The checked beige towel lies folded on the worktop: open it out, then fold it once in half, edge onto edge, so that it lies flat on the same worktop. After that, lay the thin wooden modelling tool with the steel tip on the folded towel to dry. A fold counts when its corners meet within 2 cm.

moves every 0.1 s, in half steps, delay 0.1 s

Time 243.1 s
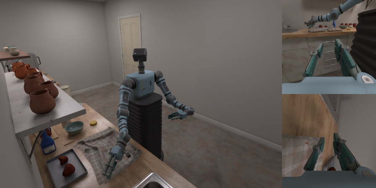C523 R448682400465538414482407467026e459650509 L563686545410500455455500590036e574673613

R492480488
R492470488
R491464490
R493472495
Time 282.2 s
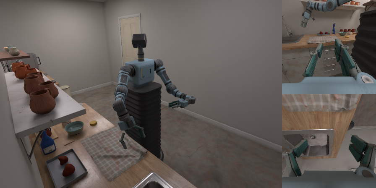C523 R486649423534589469575495566117e461602501 L563656545410500455455500590036e574642613

R505512524505530498460
R507522538508544497460
R509530548511554494460
R511540553514564493460
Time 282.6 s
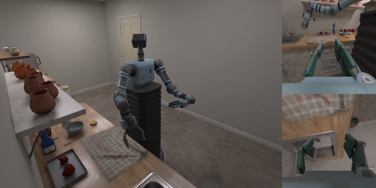C523 R486652429527590465588492547080e457612505 L563656545410500456456500590036e574642613

R512546558516570494463
R512550558515572496500
R513550558515572496500
R513552558516572494500
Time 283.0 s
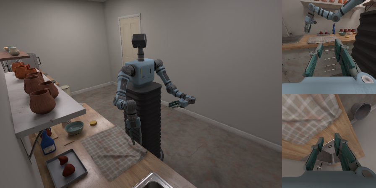C523 R489662440513592463599486499032e455624512 L563656545410500456456500590036e574642613

R511550555516570494500
R510550552515568496500
R509546548512562497500
R508540541511554496500
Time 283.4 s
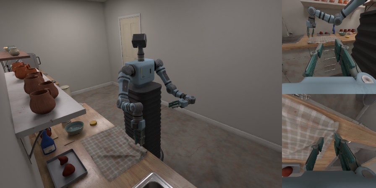C523 R491672451500595470586485451032e460632517 L563656545410500456456500590036e574642613

R506534536510544498500
R504524526507532499500
R503516517505522498500
R503508508
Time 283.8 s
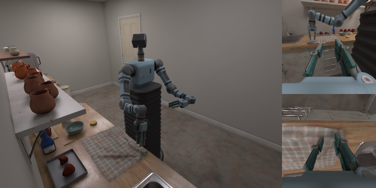C523 R492678457493597476568487428032e464636521 L563656545410500455455500590036e574642613

hold
R499498502500500500500
hold
hold
R495516496
